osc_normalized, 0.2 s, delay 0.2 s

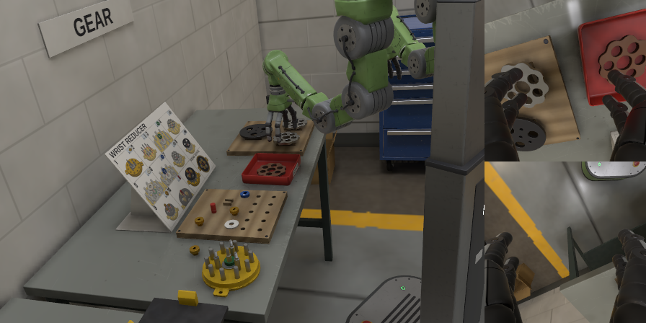R 377 -372 144, 0 0 -100, 0 100 0, 126, tips 18 -74 147, 18 74 147, -18 74 147, -18 -74 147. L 498 106 86, 0 0 -100, -25 97 0, 105, tips 19 60 147, 18 -61 147, -18 -61 147, -18 61 147. Base. Camera -619 1220 761, 70 -57 -44, -67 -73 -14

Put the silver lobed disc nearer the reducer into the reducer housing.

[0.000, -0.002, -0.001, 0.000, 0.000, 0.000, -1.00, 0.000, 0.000, 0.000, 0.000, 0.000, 0.000, 0.000, 0.000, 0.000, 0.000, 0.000, 0.000, 0.089, -0.110, -0.011, 0.001, 0.002, 0.264, -0.67, 0.000, 0.000, 0.000, 0.000, 0.000, 0.000, 0.000, 0.000, 0.000, 0.000, 0.000, 0.000, 0.000, 0.000, 0.000]
